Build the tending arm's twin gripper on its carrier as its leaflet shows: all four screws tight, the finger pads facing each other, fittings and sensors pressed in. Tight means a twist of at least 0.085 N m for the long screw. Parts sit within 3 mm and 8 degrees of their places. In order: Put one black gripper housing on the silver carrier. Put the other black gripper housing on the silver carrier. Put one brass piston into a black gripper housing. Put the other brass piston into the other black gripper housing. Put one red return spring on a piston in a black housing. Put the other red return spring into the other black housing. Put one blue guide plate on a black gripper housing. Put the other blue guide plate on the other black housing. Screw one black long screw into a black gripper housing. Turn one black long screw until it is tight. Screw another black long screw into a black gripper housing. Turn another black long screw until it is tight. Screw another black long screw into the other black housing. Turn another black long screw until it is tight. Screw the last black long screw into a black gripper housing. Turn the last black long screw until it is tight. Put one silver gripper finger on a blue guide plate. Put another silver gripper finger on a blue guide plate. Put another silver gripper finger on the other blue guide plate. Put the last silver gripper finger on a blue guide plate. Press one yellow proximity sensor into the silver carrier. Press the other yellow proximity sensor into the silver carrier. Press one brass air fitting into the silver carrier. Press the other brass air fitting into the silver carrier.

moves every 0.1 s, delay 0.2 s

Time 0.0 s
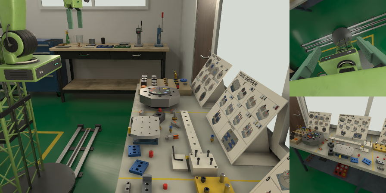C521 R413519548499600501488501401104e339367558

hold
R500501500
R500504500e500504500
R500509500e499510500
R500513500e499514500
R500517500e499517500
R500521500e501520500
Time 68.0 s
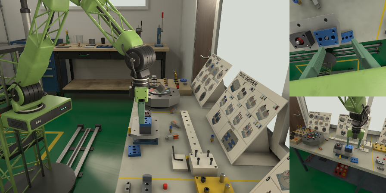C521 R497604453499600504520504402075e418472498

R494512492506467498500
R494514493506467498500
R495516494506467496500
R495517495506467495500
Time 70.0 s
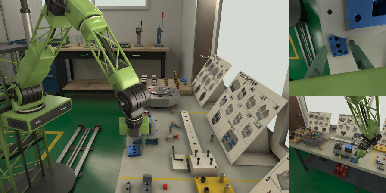C521 R488631446497597525599500511062e426489478

hold
R500505500
R500511500500499500500
R500513500
R500510499
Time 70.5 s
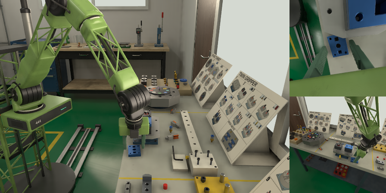C521 R488633446497597525599500511062e427490478

R500505499
hold
hold
R501500500500500500479
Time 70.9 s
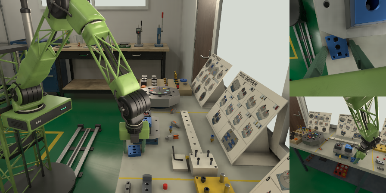C521 R488636446497597525599500512062e428491477

hold
R500500500
hold
hold
hold
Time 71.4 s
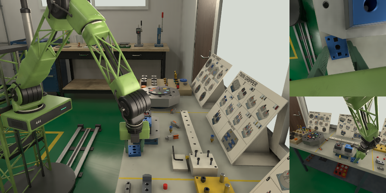C521 R488636446497597525599500512050e428492477

hold
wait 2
R500498500
R500496500
R500496496
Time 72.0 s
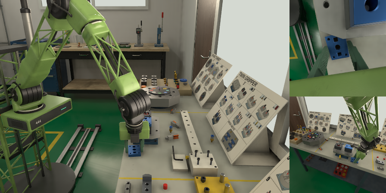C521 R488635446497597525599501512050e428491477

R500498491
R500499488
R500498488
R500490491
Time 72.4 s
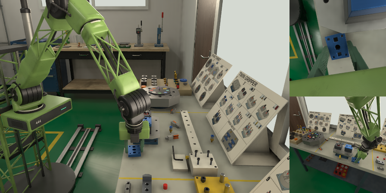C521 R488634442497597525599500512050e427492475

R500479496
R500464500
R501454502
R503448508500501501500
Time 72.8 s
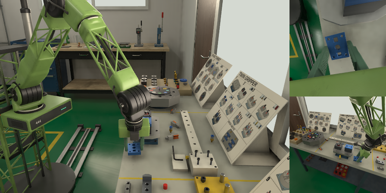C521 R489625440497597525599500512050e424488477

R505446514500502500500
R507450526500502500500
R508458537500503500500
R512472547500503500500
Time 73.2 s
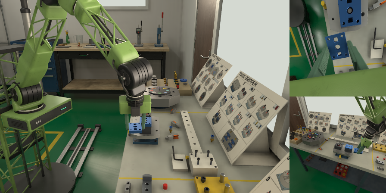C521 R491600449497597524600501509050e417477487

R513483553501503500500
R516496555501504501500
R516507555500504500500
R514516549500504500500
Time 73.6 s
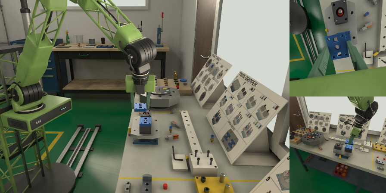C521 R496595469498597525600501504050e416470502

R509521540500503500500
R506524526500502500500
R503523515500502500500
R500515506
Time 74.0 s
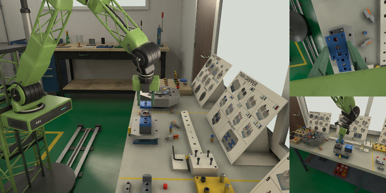C521 R501605487499597524600501499050e421470509

hold
hold
hold
hold
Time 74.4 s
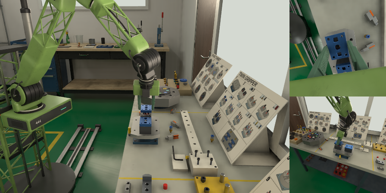C521 R501607488499597524600501498050e423471509

R500501499501500499500
R499502499502499499500
R499504499
R500505500
R500505500
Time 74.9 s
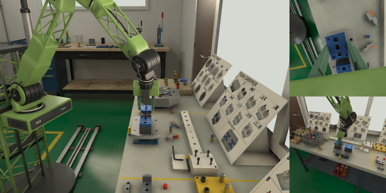C521 R501608488500597526600500499050e423472508

R500505500
R500505499
R500506500
R500504500
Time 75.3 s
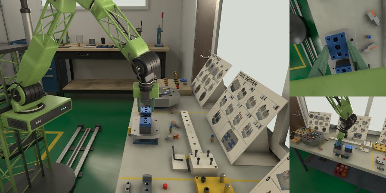C521 R501610488500597526600500499050e424473508

R500502500
hold
hold
R500500500
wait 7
R500500500500500500515
R500500500500500500508
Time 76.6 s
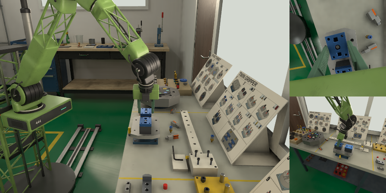C521 R501611488500597526600500499050e425473507

hold
hold
hold
hold
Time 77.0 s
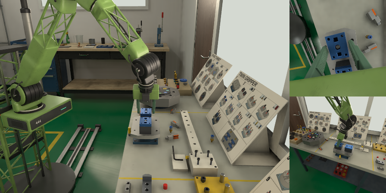C521 R501611488500597526600500499058e425473507

R500498500
R500488500
R501478497
R511479483497497499500
R524488466494495499500
R533498455494494500500
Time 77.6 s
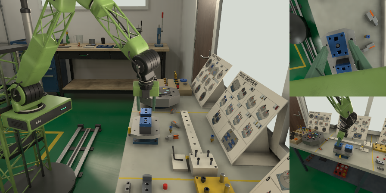C521 R502605486500597525600500500058e422471508

R535502450494495500500
R537506449494495499500
R538507450495495499500
R538509449495495499500
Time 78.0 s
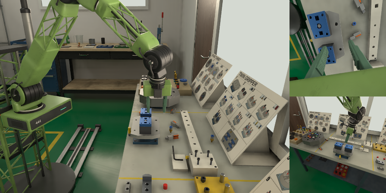C521 R516604466499599517600500508058e432482499

R537511450494495499500
R536512452494496499500
R535514453494496499500
R532519455494495499500
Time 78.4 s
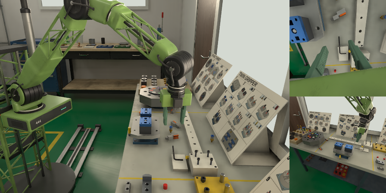C521 R532607444498600509599500516058e444499488

R527522461495495499500
R519523472496496499500
R511521484496498499500
R505512494497499499500
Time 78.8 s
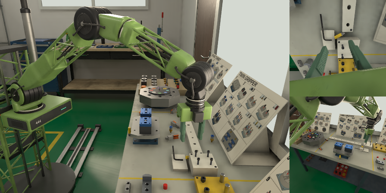C521 R544616426498600502597501523058e453517479

hold
R500501500
hold
R500501500500500500464
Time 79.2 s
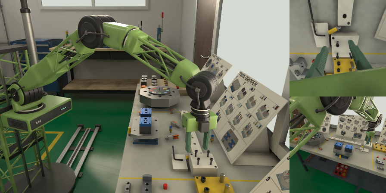C521 R546620423499600499597501524058e454518479

R500500500
hold
hold
hold
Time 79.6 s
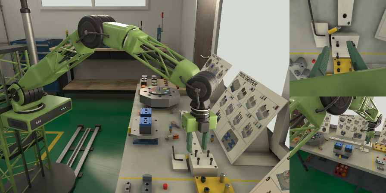C521 R546620423499600499597501524028e454519479

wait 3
R500501500
R499506500
R499510500
R500511500
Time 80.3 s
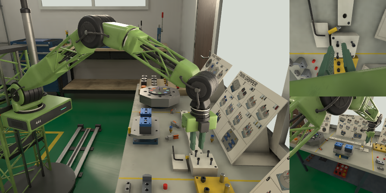C521 R546621423499600499597501524022e454519479

R501509500
R501505500
hold
hold
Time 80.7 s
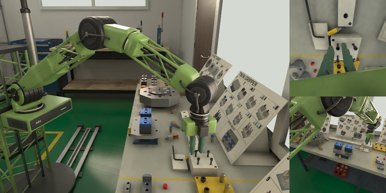C521 R546625423499600499597501524022e455520478

R500500500500500500478
hold
hold
hold
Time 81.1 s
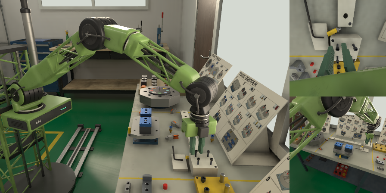C521 R546625423499600499597501524009e455520478

hold
hold
hold
hold
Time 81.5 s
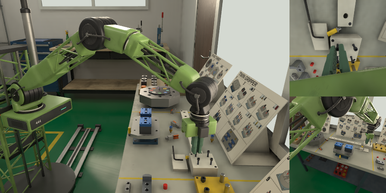C521 R546625423499600499597501524008e455520478

R500498500
R500488500
R500476500
R499463500500499500500
R498457503501497500500
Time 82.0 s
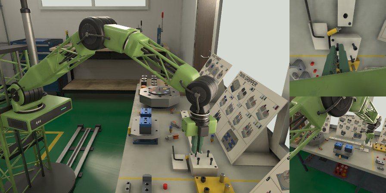C521 R546622423499600499597501524008e454518479

R489458516501492500500
R480465529500488500500
R473473539500487500500
R470482543500487500500
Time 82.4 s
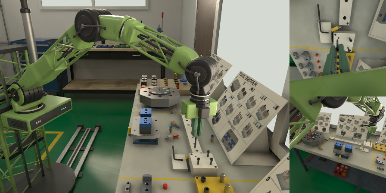C521 R543604428500600499595501532008e447505485

R468487544500487501500
R468489546500487501500
R467492547501487500500
R466494547501488500500
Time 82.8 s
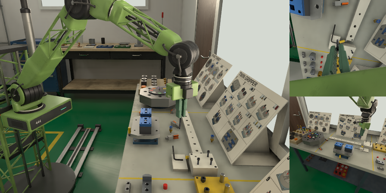C521 R530596447500600498586501551008e436486498

R467496547501488501500
R468499546500487501500
R468500545500487501500
R468500545501487500500
